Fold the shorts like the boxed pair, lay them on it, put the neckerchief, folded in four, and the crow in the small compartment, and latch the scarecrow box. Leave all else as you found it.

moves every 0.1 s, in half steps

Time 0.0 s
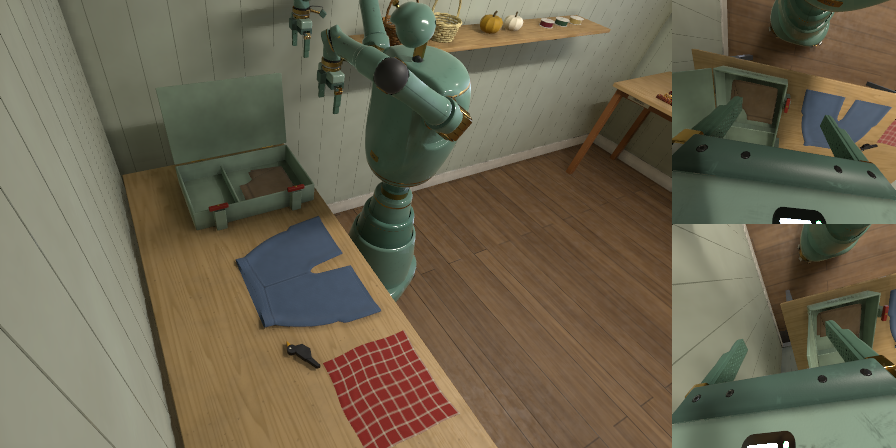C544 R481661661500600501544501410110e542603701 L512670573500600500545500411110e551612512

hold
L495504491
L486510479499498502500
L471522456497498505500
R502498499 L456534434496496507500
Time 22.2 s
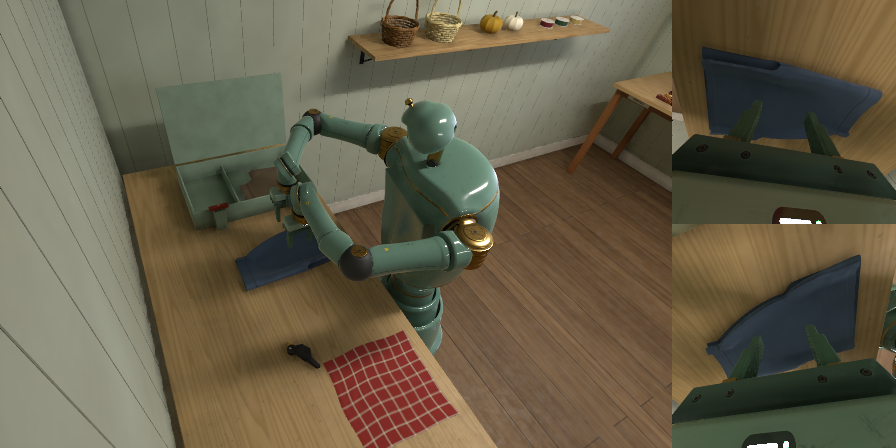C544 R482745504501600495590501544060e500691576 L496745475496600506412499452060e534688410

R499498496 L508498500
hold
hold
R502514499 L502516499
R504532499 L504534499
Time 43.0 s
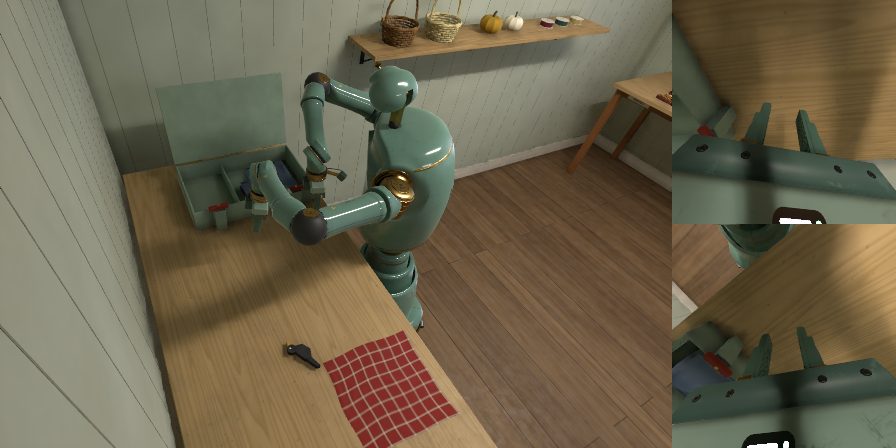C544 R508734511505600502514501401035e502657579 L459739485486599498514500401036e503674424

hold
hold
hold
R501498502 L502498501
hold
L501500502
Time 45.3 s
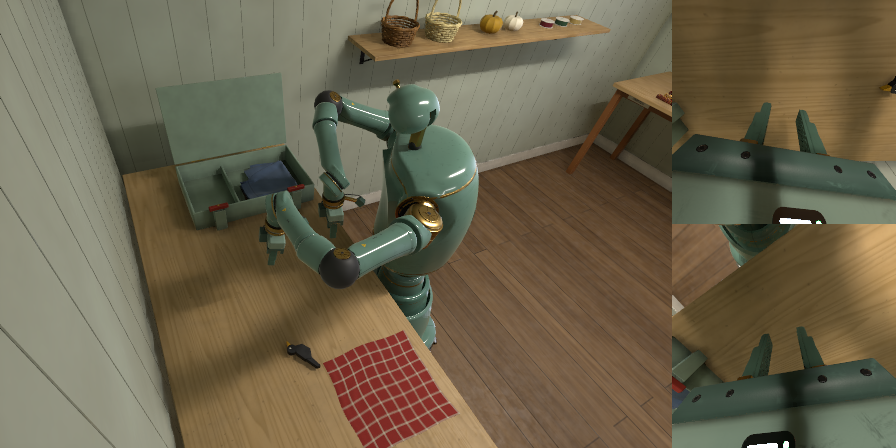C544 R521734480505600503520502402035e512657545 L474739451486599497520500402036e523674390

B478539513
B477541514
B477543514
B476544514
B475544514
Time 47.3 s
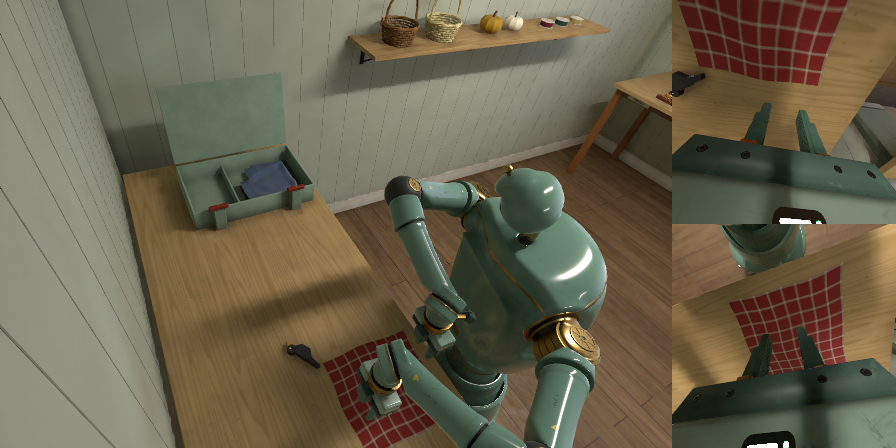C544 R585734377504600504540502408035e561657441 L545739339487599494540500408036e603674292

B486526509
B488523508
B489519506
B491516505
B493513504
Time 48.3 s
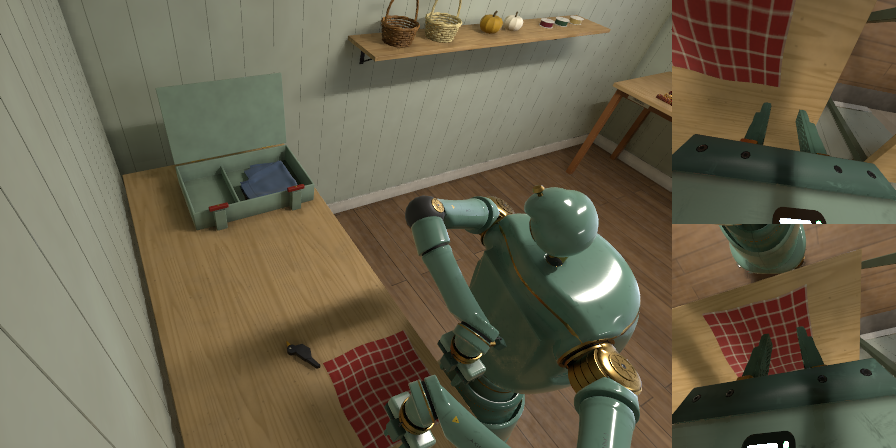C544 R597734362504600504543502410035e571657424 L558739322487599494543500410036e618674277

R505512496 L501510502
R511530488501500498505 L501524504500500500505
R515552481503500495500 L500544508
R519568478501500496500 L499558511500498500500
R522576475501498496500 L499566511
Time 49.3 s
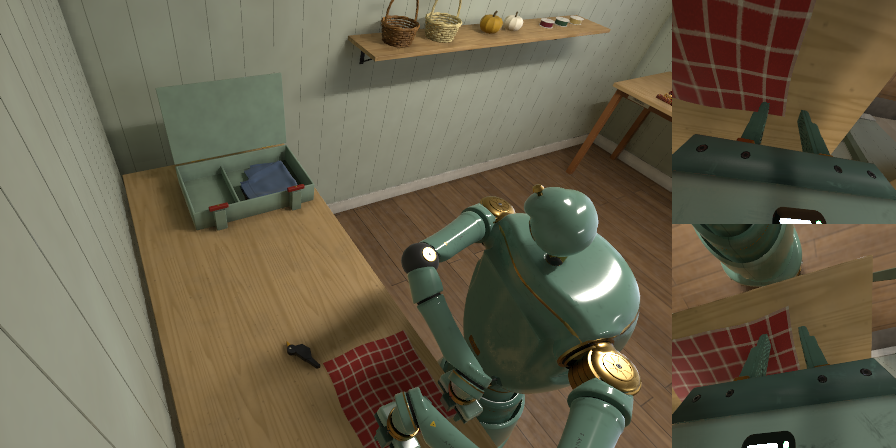C544 R606765351512599508544502410040e573686410 L557766327488599493545499410041e611688281

R508538491e503552497 L501536504
R503528497e502538501 L503528503
R500518500 L501518502
R501512502 L500510500
hold
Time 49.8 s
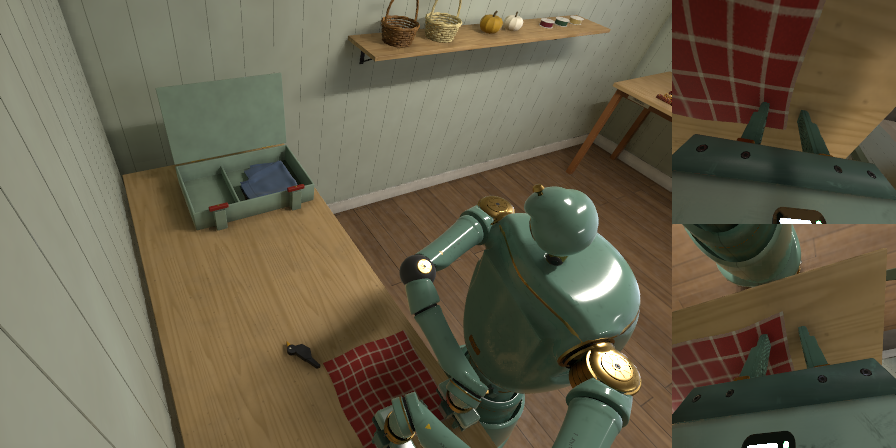C544 R606772350512599507544501410040e574695410 L557772327488599494544500410041e610692282

R500502500500500500490 L500504500500500500490
R499502504 L499504504
R498502509500500500482 L498504507498500501489
R497502511 L496504509
R495502510500500500490 L496504509500500500490
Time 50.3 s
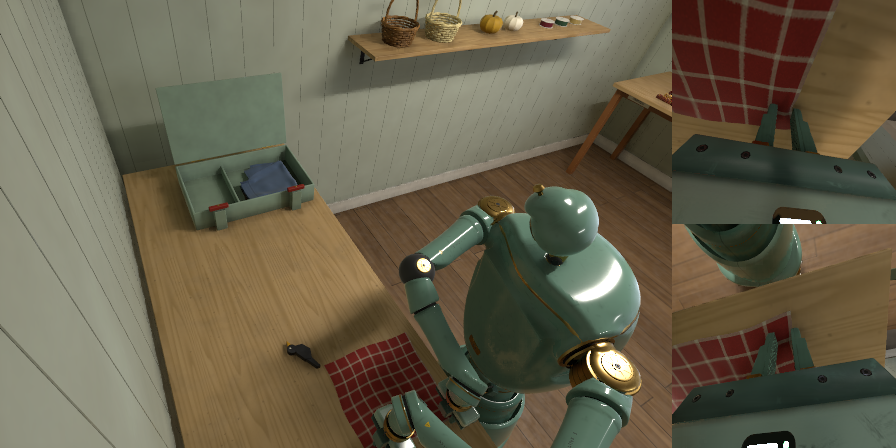C544 R606772351512599507544501410021e573694411 L557772329487599493544500410020e609692282

R493502510 L496504509
R495502510500500500495 L496504509499500498495
R495502512500500500495 L496504509499500498495
R495502512 L496504509500500500500
R496502509 L498504509
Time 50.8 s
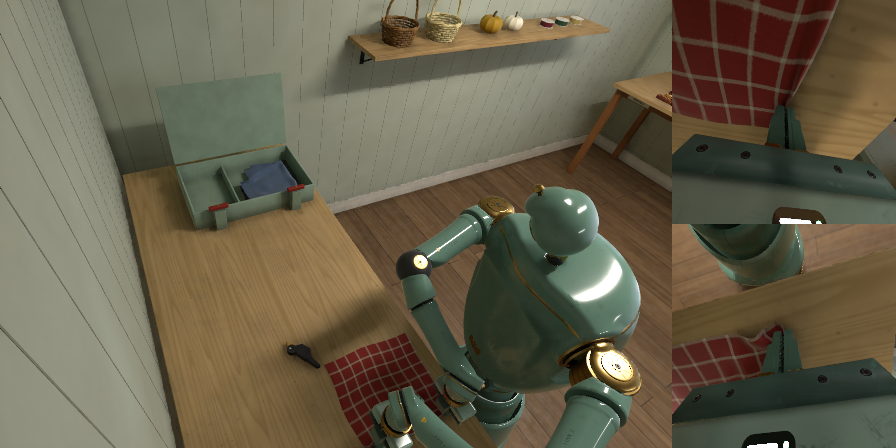C544 R605772354512599507544501410003e572694413 L556772331488599494544500410002e607692284

L500504506
hold
R499504502 L500504500
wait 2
R498480507 L497478505
R494456514 L494452514
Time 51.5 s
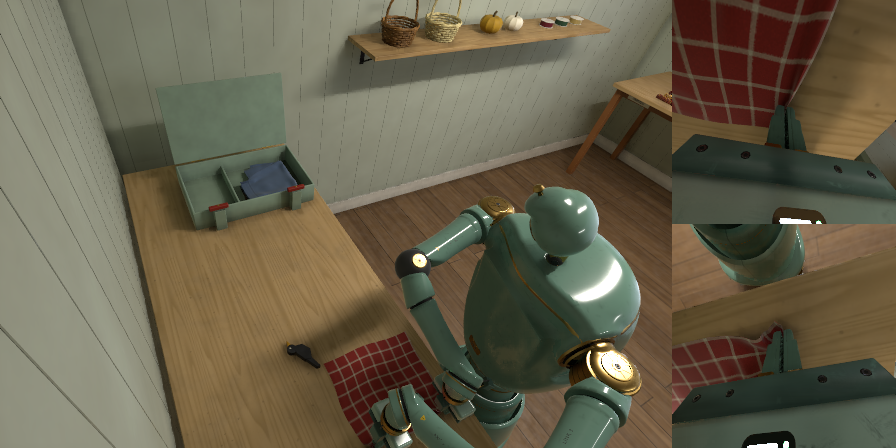C544 R604771355512599507544501410002e571693414 L555771332488599494544500410002e607691285

R488434529499500498495 L484430532
R482426545 L478422546498500501500
R474432560494500495500 L470428561493500498500
R468444568488500493500 L465444573491500496500
R464458575483502490500 L459460581487498498500
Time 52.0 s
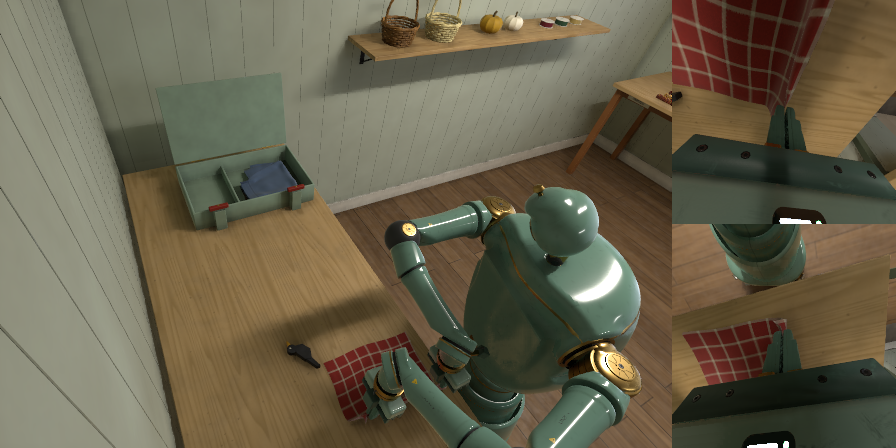C544 R598754367514599502544495410002e562681431 L548753345489599490544496410002e598680295

R461470580483502490500e463508632 L460472583487498498500
R462486584482502489500 L460486585487500498500
R460502585482500489500 L458500585487500498500
R461520582480500489500 L457518581485500498500
R464534577481502491500 L462534576485500498500
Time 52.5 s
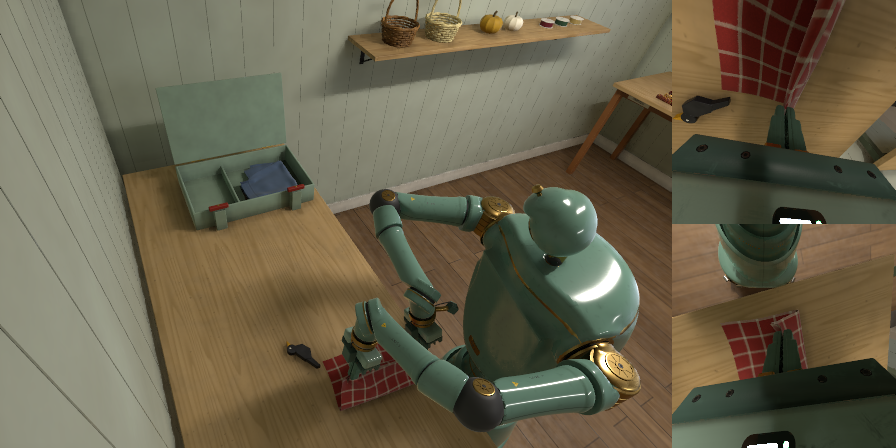C544 R587752389524596484541475412002e557688468 L537751368492597477545483412002e585679325

R470546567481502491500 L466550568485500498500
R476556555481502491500 L470560555485500498500
R483558536483502490500 L481562535487500500500
R490552522486502494500 L489554520490500501500
R496540509490500495500 L494540508492500502500
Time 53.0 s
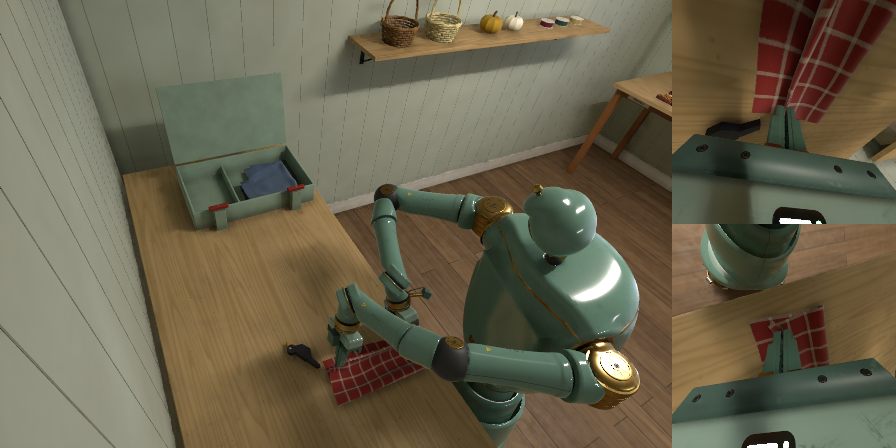C544 R581766402531589468537457417002e565703491 L530766381495593465545471416002e584694352

R499526504495500497500 L497526505496500501500
R501512502498500499500
hold
hold
hold
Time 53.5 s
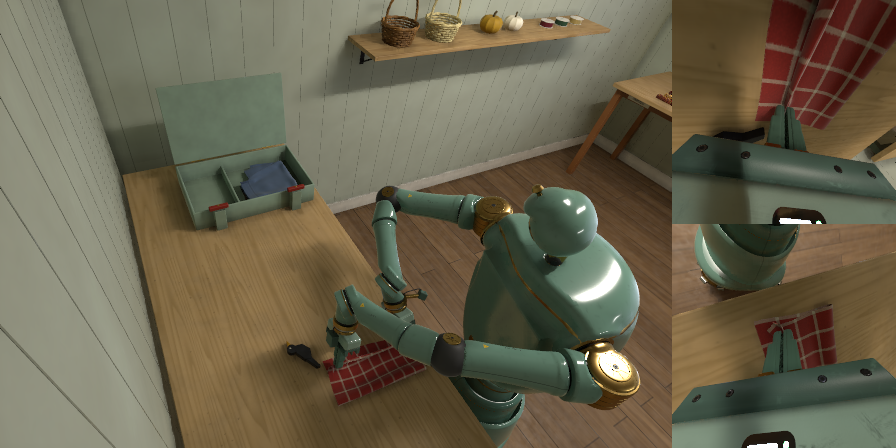C544 R581770403532588465536455419002e566706493 L530769381495593463545469416002e585697355

R501498502502500501514 L501500502500500500505
R499498504 L499500502502500501514
R498498507505500503500 L498498507505500503500
R496498509512500505518 L495496512507500502504
R491498519524498512500 L490498522516502504500
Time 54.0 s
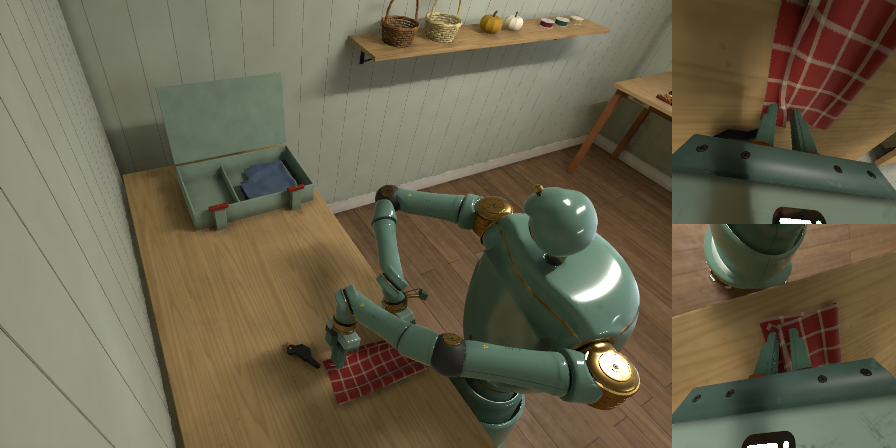C544 R580769405529591472538462416020e565704492 L529769383494594468545474415020e584697355

R486498529534496517500 L486498529524504505500
R485488534538492522500 L488488524529506506500
R486474531536488525500 L496474514529512508500
R490452517523478522500 L513452486521524506500e493454404
R492436502508466519500 L529436458511534503500e501442389
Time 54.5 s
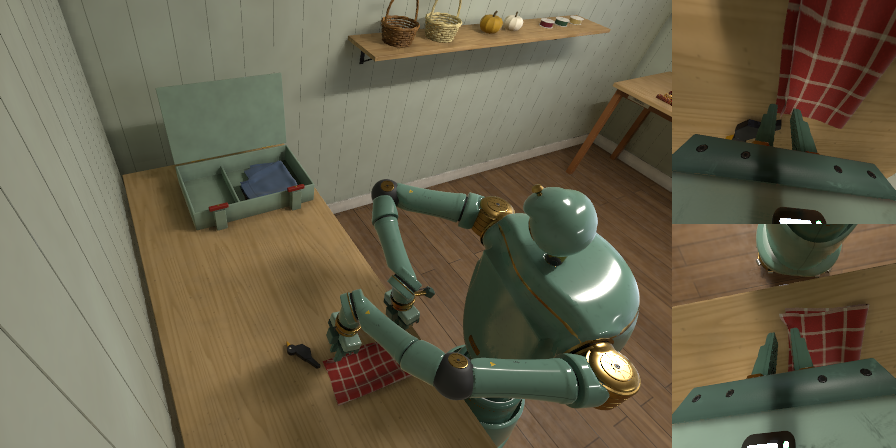C544 R576762411511599499554493416020e560691482 L528762385485598490533495406020e583691341

R484442496498452513500 L547442447506548498500
R476458495495440510500 L560458447502560493500
R469466492494434508500 L564468448499566490500
R468470491496432507500 L566470449499570490500
R468472491495430506500 L567472451499570490500
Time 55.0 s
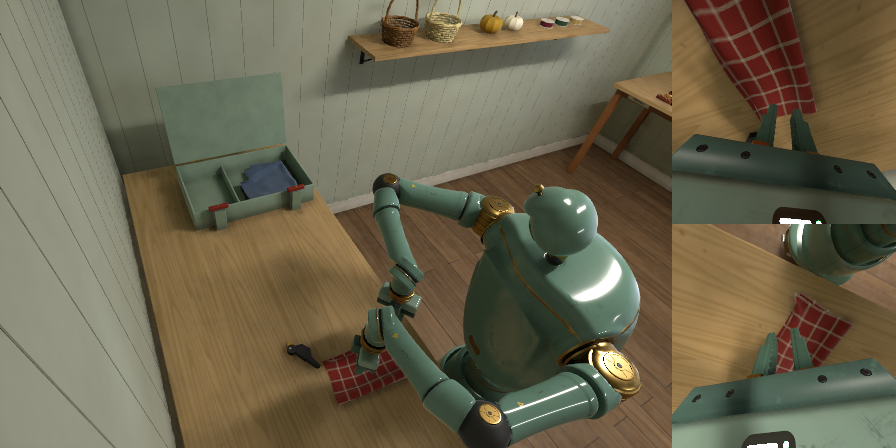C544 R568751409503600498591496459020e560685482 L544751371488599500477497403020e588683313

R466474489495430506517 L567474458499570490516
R461476482495432506500 L566476470497570490500
R457478475495432506535e495516483 L566478485498570492520
R453480468497432505500 L565482500498570494500
R453484466497434505508 L563484509498568494509
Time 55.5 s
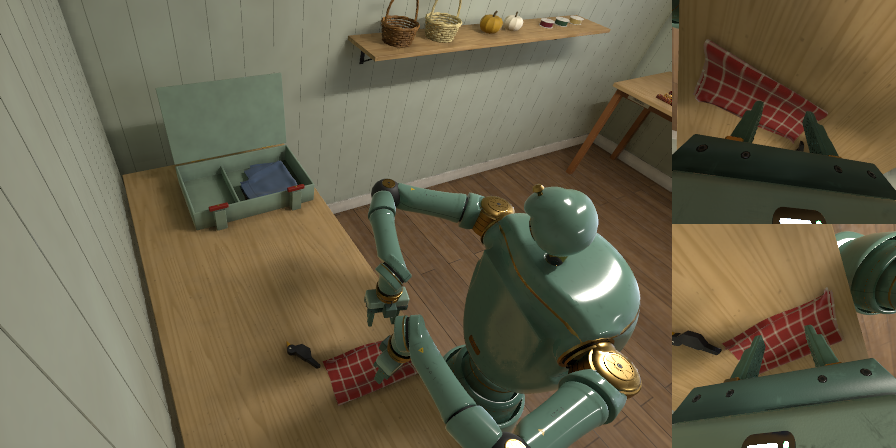C544 R557745402501600496597500522065e559688478 L561745367495600505423499436066e595683300

R460488470497448503500 L549488511498552494500
R474492481499464502500 L534492509499536496500
R487496491501482502500 L518496505499518498500
L509500502499506498500
hold
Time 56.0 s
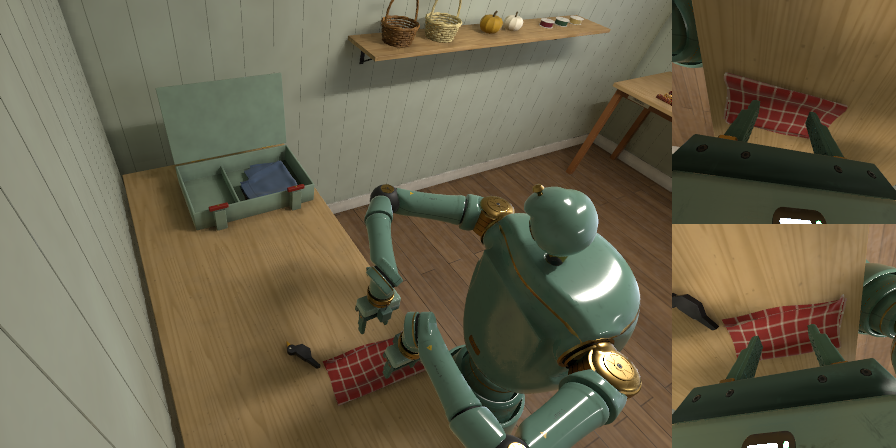C544 R552744399502600496590500544064e558689473 L567744368498600505410500456065e595683299

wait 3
R502498499 L502498499
R501498498
hold
R502500499 L501500498
hold
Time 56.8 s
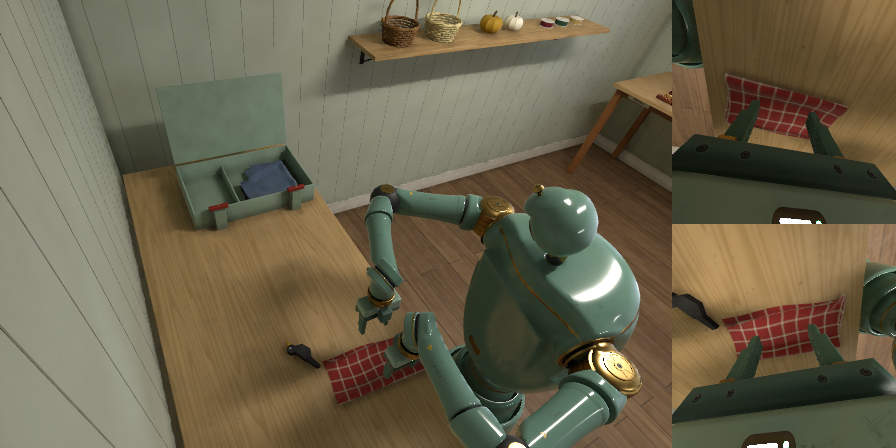C544 R552744398501600495590501544064e558689473 L567744368498600505410500456065e595683298

hold
R501514498 L497514505
R500534494498500501500 L492534509501500502500
R499562488 L487560512
R497580484 L482578516
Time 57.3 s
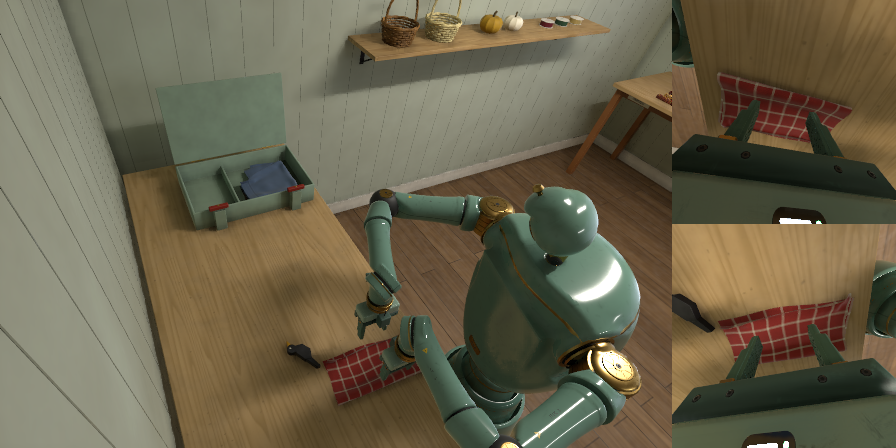C544 R552749397501600495590501544064e558694472 L566749369497600505410500456065e594688300

R497586484498500499500 L482584516502500501500
R499578488 L484578515
R500556494 L490558509
R501536498 L497536505
R502526499 L502524499
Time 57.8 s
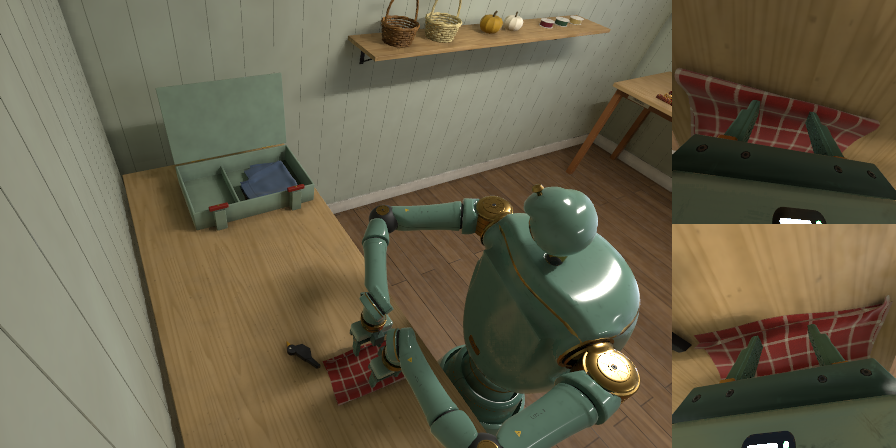C544 R551769394502600494590501543064e559706469 L562769372497600506410500456065e593701305

R500522500 L502522499
R500516500 L500516500
R500510500 L500510500
L502506499
hold
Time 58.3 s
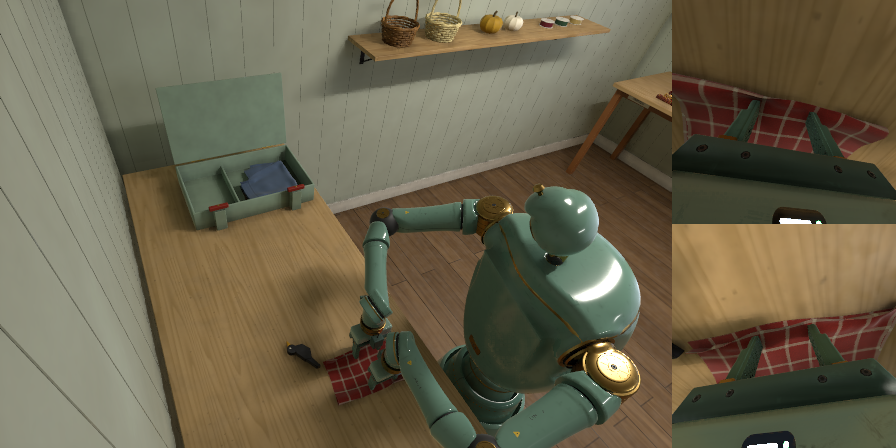C544 R551772394502600493590501544064e560708469 L562772372497600506410500456065e594703305

hold
R502504501500500500490 L502504499500500500490
R502504501500500500490 L502504501500500500490
R501504502500500500490 L502504499500500500497
hold
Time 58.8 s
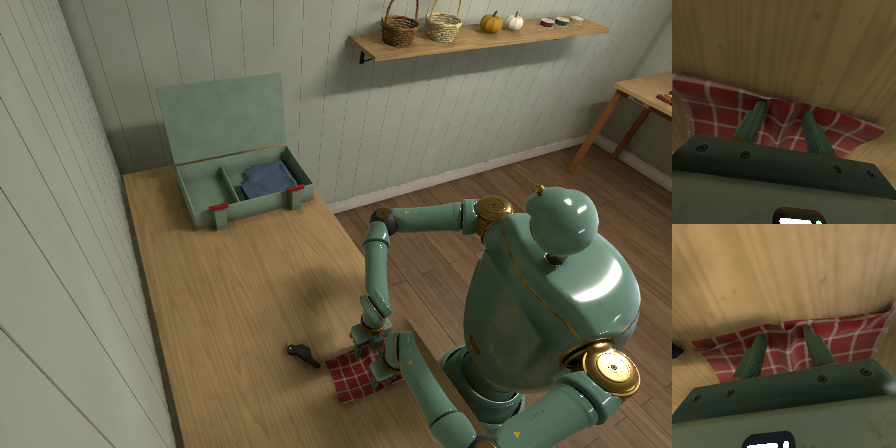C544 R551772394502600493590501544053e560708469 L562772372497600506410500456052e594703305

R500504500500500500497 L500504500
hold
hold
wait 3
R500504500500500500505
hold
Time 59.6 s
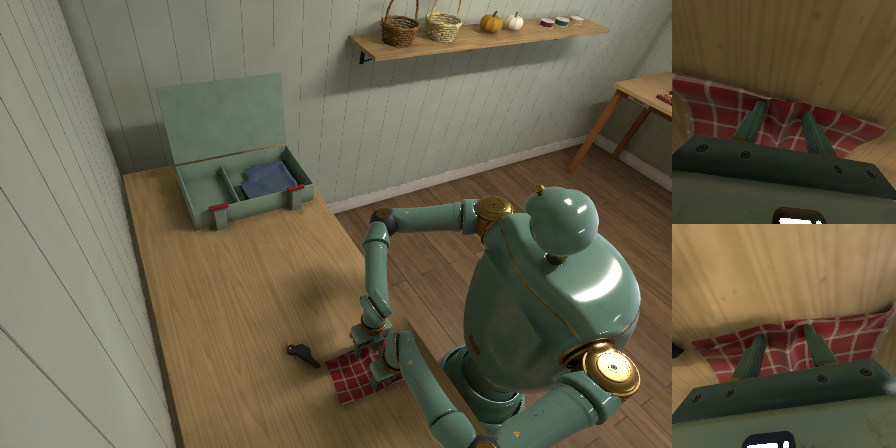C544 R551772394501600494590501544055e560708469 L562772372497600506410500456052e594703305

R501504502500500500497
hold
hold
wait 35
R500504500500500500490 L500504500500500500490
R500504500500500500490 L500504500500500500490
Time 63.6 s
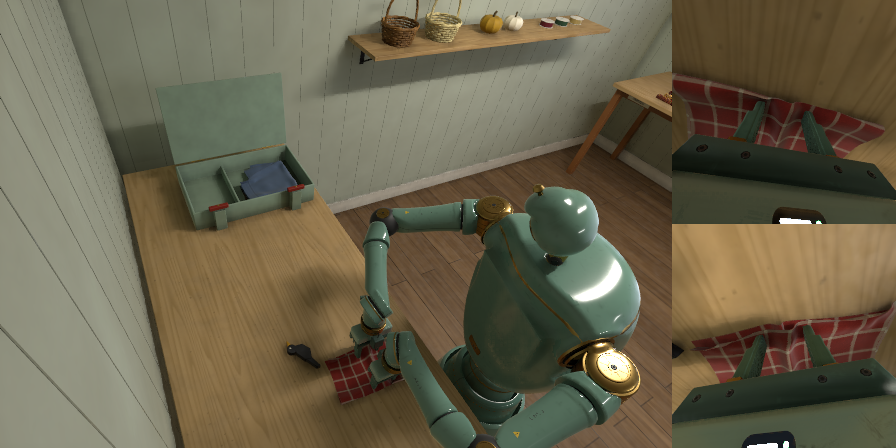C544 R551772394501600494590502544050e560708469 L562772372497600506410500456051e594703305

R501504502500500500490 L500504500500500500490
R501504502500500500497 L502504499500500500496
hold
R500504500500500500497
hold
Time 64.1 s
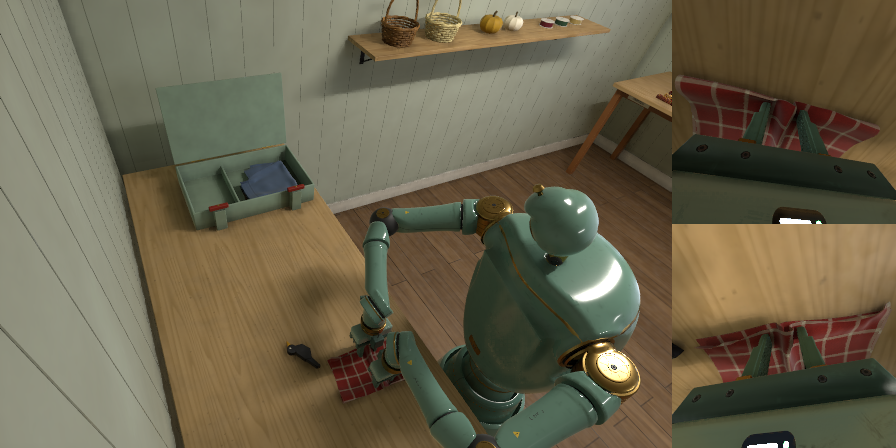C544 R551772394501600494590502544037e560708469 L562772372497600506410500456039e594703305

hold
R501504502500500500490 L500504500500500500490
L502504499500500500490
R501504502499500498497 L502504499500500500497
hold
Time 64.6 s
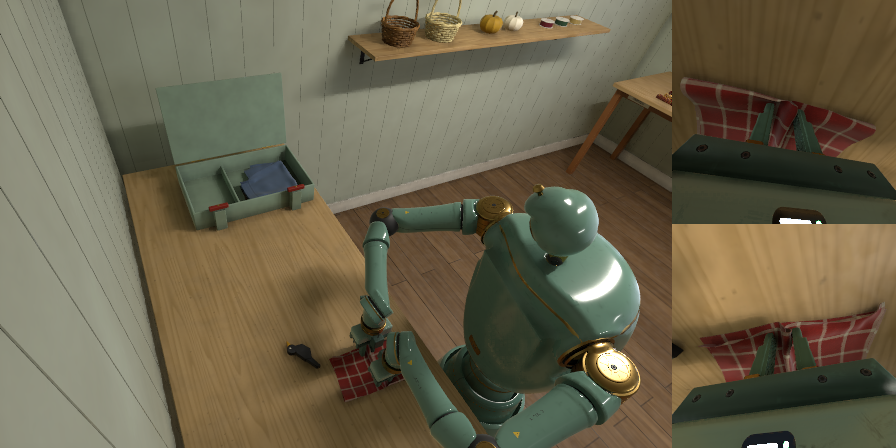C544 R551772394502600494590501544024e560708469 L563772372496600506410500456029e594703305

hold
hold
R500504500500500500490 L500504500500500500490
L500504500500500500490
R501504502500500500497 L500504500500500500497
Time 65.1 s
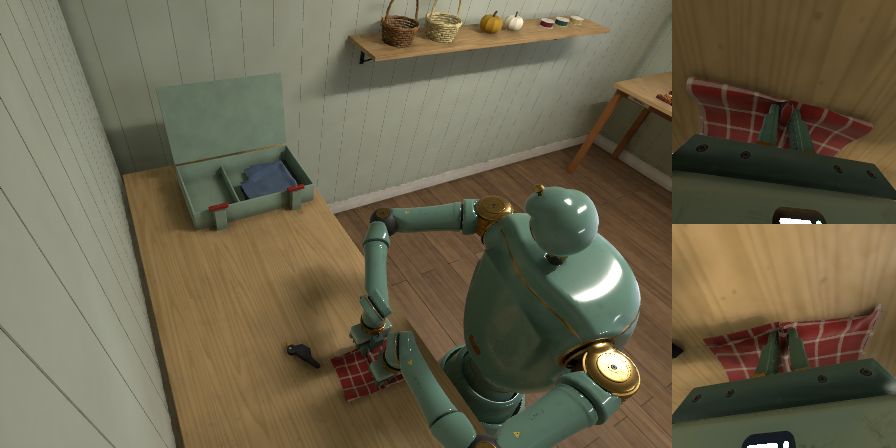C544 R551772394502600493590501544011e560708469 L563772372496600506410500456016e594703305

hold
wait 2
R500504500500500500494 L500504500500500500493
R500504500500500500494 L500504500500500500493
R501504502 L502504499
hold
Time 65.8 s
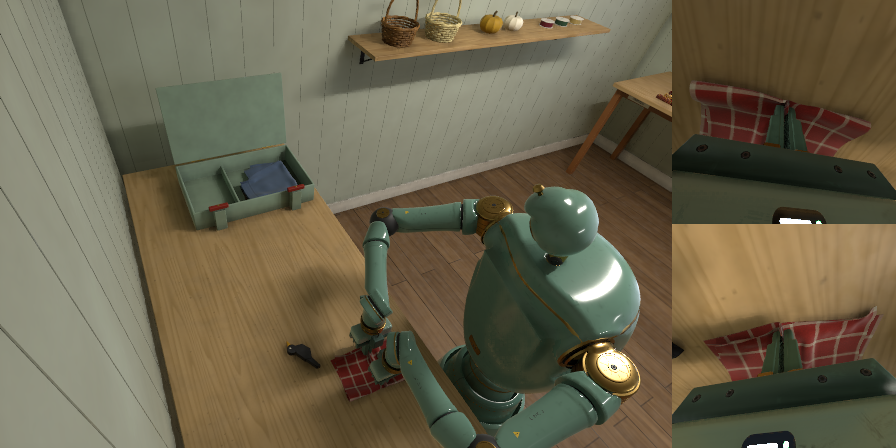C544 R551772394502600493590502544003e560709469 L562772372496600506410499456004e594703305

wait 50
R501490502 L499490498
R500474500 L499472498
R498448499 L499446498500500500495
R499428498 L500426500
R500418500 L499418502
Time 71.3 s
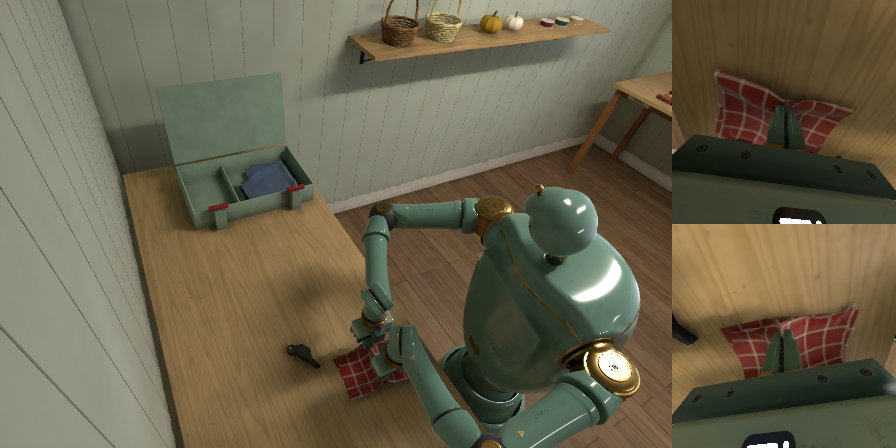C544 R551765394502600493590502544003e559702470 L562764372496600506410499456002e593696304

R500418500 L499418502
R498420499 L496420501
R493420498502500499500 L493420498
R482422497502498501500 L482424497501498502500
R468428499501498504500 L470430498501496504500
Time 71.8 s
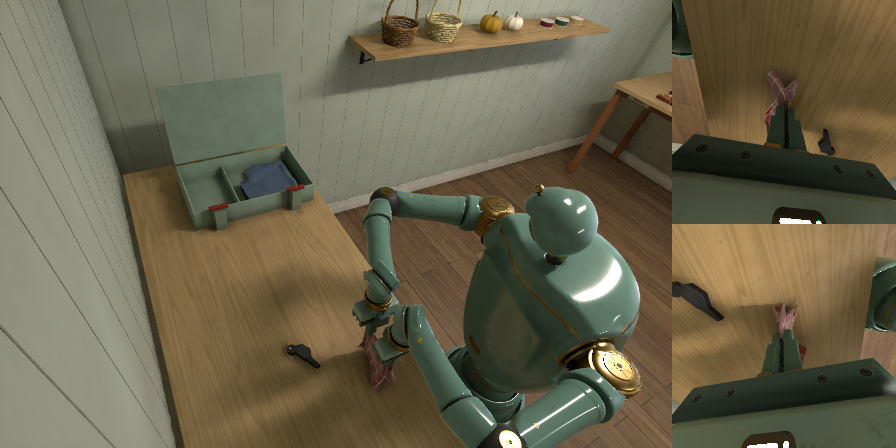C544 R549741394501600494590502544003e557687469 L560741372496600507411499455002e593682303

R449434498500496508500 L452436501500494506500
R432440497501494510500 L438440503501492510500
R420442496501492512500 L423442502502492514500
R410444497503490516500 L415444500503490516500
R403448497503490516500 L410446499501490516500
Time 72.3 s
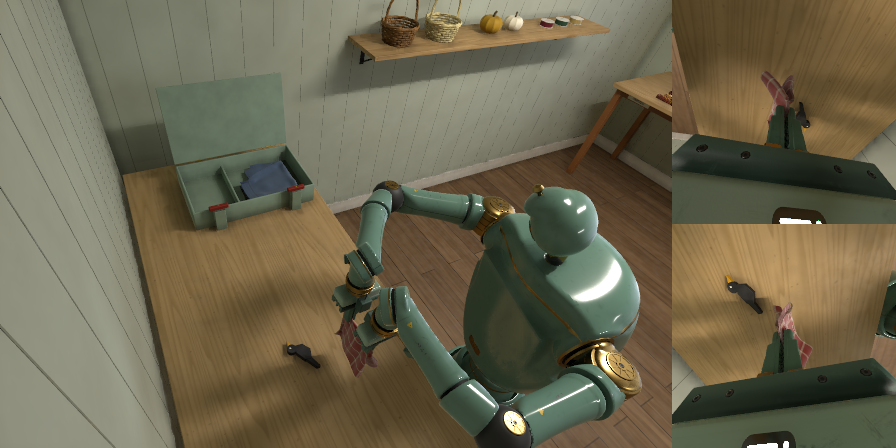C544 R530724393492600495586510550003e557679464 L542724372486599507414492449002e591674309

R401448496501492516500 L408448500501490516500
R399448498501492516500 L408446500501490516500
R399448498501490518500 L408444500501488518500
R399448498503490518500 L410446499501488518500
R406452498503492518500 L415450500503490518500
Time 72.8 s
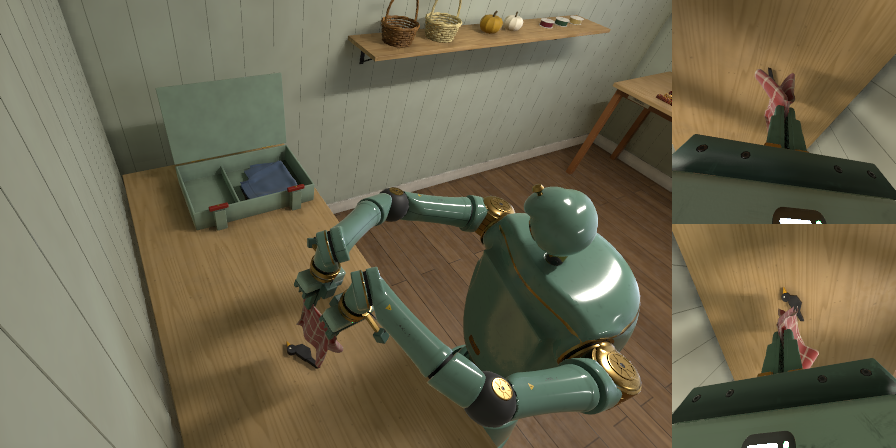C544 R503710392480598494579520558003e558674449 L518710372473596506422482441002e587670323

R427462498502494514500 L434460501502492514500
R448472501501496512500 L454472501499494511500
R473486502 L477484500
hold
hold
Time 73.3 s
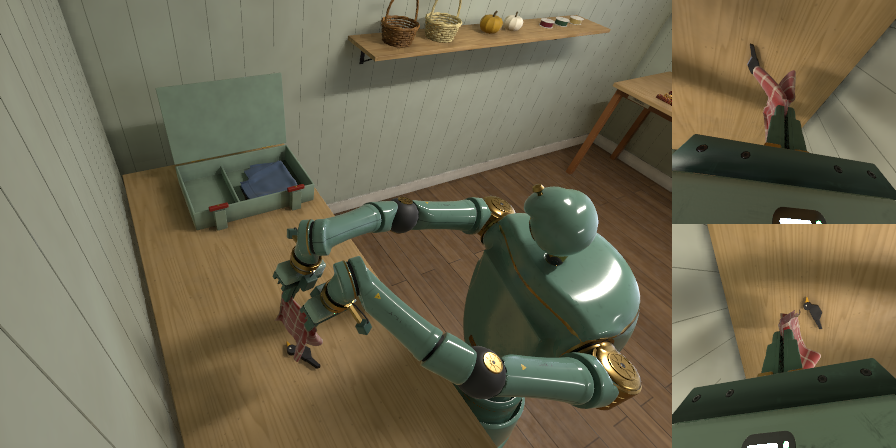C544 R492704392473596494576525560003e561671438 L507704372466594506425477438002e585668332

hold
hold
hold
hold
hold
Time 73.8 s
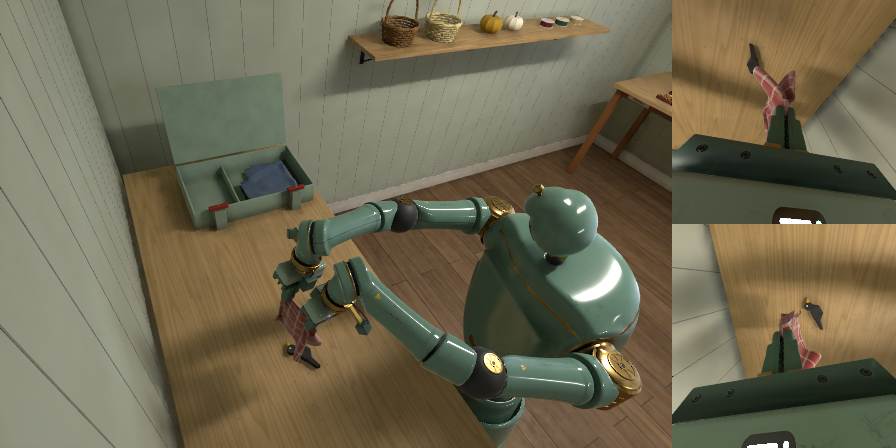C544 R492704391473596494576525560003e561671438 L507704372466594506425476438002e585669332

B501499500
B502496499
R499500502 B503493499
B505491499
B506489498
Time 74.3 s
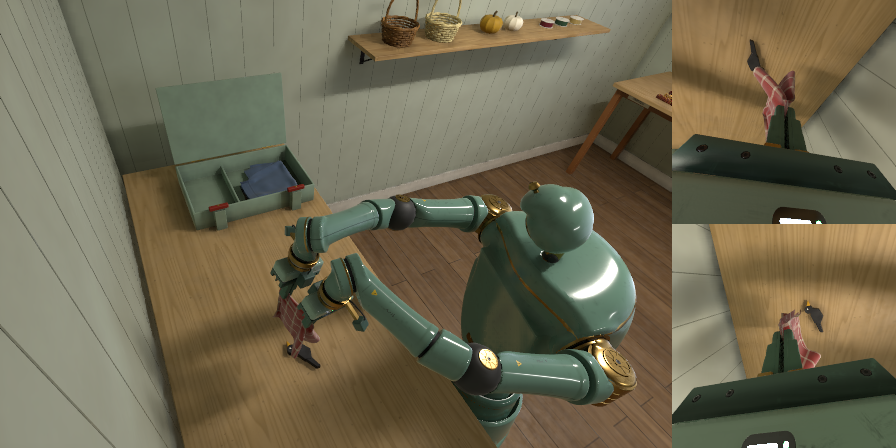C544 R490704394473596495576525560003e559671440 L505704375466594506425476438002e583669335

B507487497
B508485497
B509482497
B511480496
B512478496
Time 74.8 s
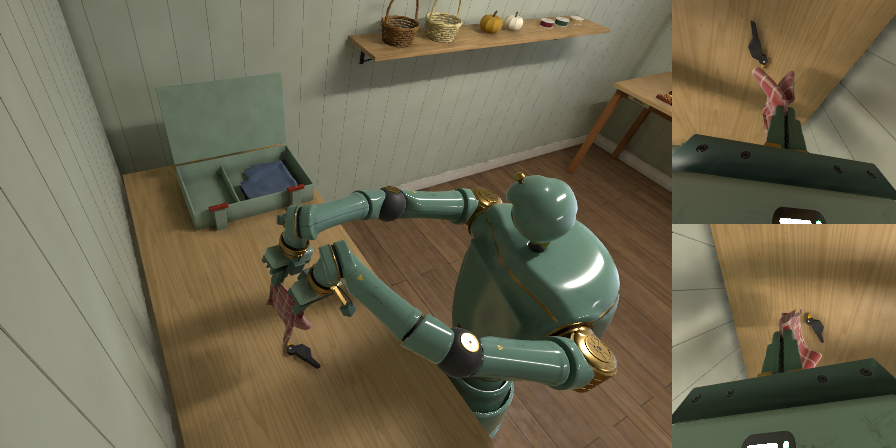C544 R483704404472596495577525559003e553671449 L498704384466594506425476439002e576669343

B513476496
B514474495
B514472494
B515471494
L502498499 B516469495
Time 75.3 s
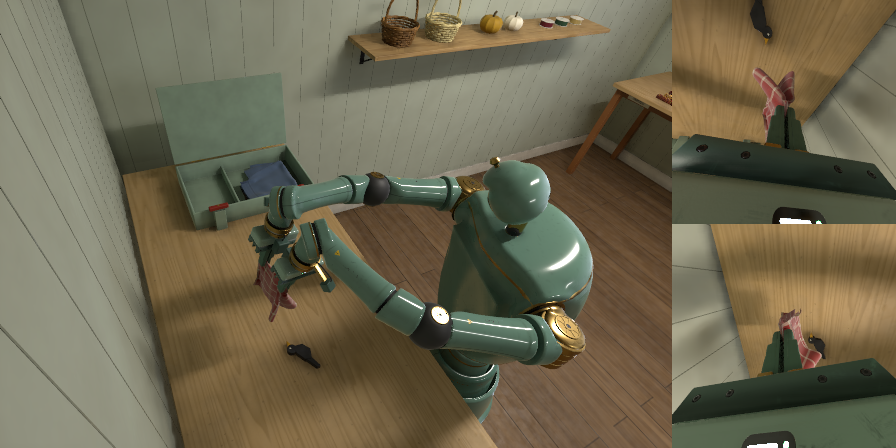C544 R474704418472596495578525558003e544671464 L489704398466594507424476440002e564669357

B517468494
B518467494
B519465494
B519464493
B519463493
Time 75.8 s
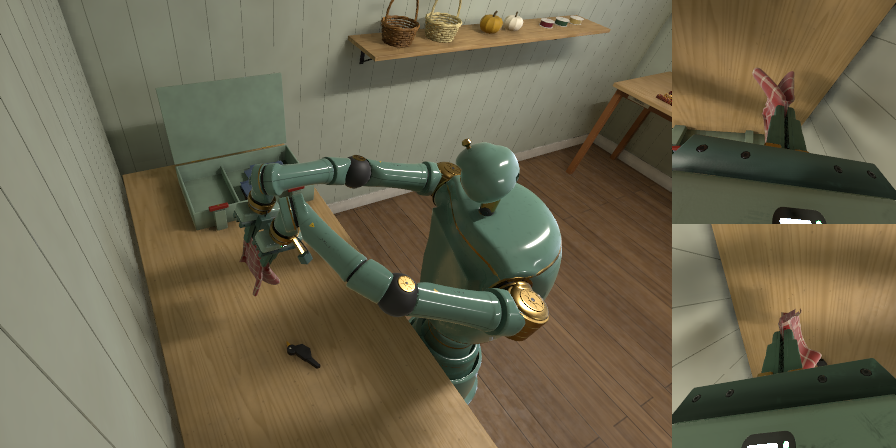C544 R460704440472596496579525556003e532671482 L474704420466594508422476442002e550669375

B520462493
B520462493
B520461493
B521461493
B521461492
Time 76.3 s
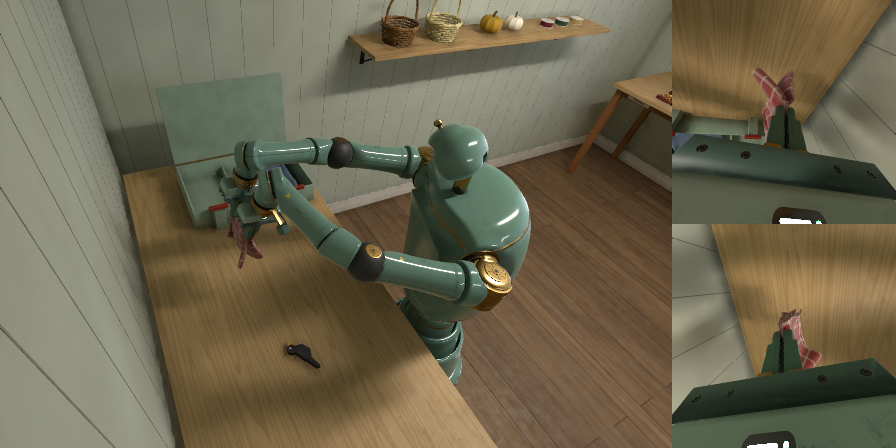C544 R447704461472596497580525554003e519671504 L461704441466594508421476444002e534669397

B521460492
B521460493
B520461493
B520462493
B520462493
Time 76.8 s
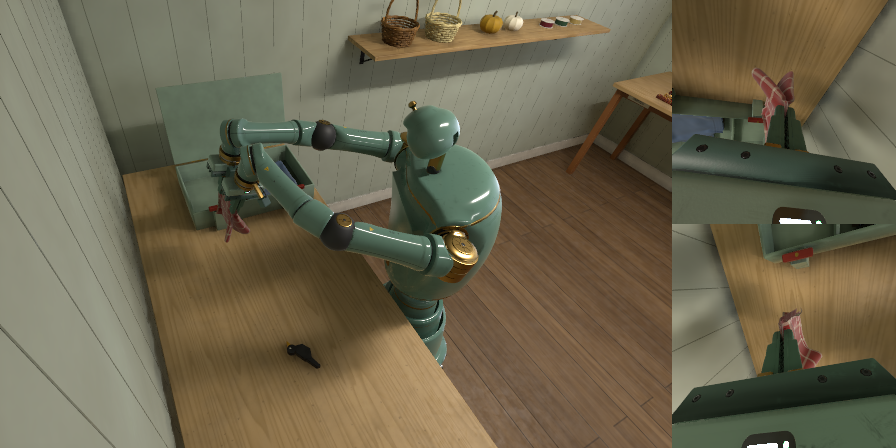C544 R432704488472596497582525552003e506671526 L445704467466594509419476446002e519669419

B520462493
B520463493
B519464493
B518465493
B517467494
